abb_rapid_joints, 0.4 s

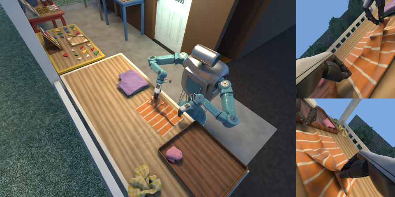R joints 91 43 -70 119 54 -73 47, 559 -101 893, 11 6 -99, 88 46 12, 0, tips 14 41 126, 20 55 126, 5 53 127. L joints 84 52 -70 139 37 -85 70, 512 154 875, 21 -4 -98, -96 18 -22, 0, tips 12 -48 123, 21 -48 125, 4 -49 125. Torso joints 161. Base. Camera 1207 539 1970, -41 -48 -77, -79 61 4
T_ROB_R: MoveAbsJ [91.5,42.7,-69.6,119.3,54.2,-73.3,47.3], vmax, fine, tool0;
T_ROB_R: g_MoveTo 0.0;
T_ROB_R: Set_thumb [14.3,40.8,126.0];
T_ROB_R: Set_index [20.3,55.4,126.5];
T_ROB_R: Set_middle [4.5,52.5,127.5];
T_ROB_L: MoveAbsJ [84.1,52.4,-69.7,138.5,36.6,-84.7,69.6], vmax, fine, tool0;
T_ROB_L: g_MoveTo 0.0;
T_ROB_L: Set_thumb [11.8,-48.5,122.6];
T_ROB_L: Set_index [21.1,-47.7,124.7];
T_ROB_L: Set_middle [3.8,-49.0,124.6];
Set_torso [160.8];
Set_base [0.0,0.0,0.0];

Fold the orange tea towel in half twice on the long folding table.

T_ROB_R: MoveAbsJ [88.5,46.2,-69.8,127.1,48.7,-75.0,54.0], vmax, fine, tool0;
T_ROB_R: Set_thumb [17.6,72.2,113.4];
T_ROB_R: Set_index [19.5,36.4,118.3];
T_ROB_R: Set_middle [5.0,39.9,120.9];
T_ROB_L: MoveAbsJ [84.7,52.8,-69.0,137.2,39.5,-82.7,67.2], vmax, fine, tool0;
T_ROB_L: Set_thumb [15.9,-53.9,120.6];
T_ROB_L: Set_index [20.1,-42.6,122.5];
T_ROB_L: Set_middle [4.7,-46.0,123.0];
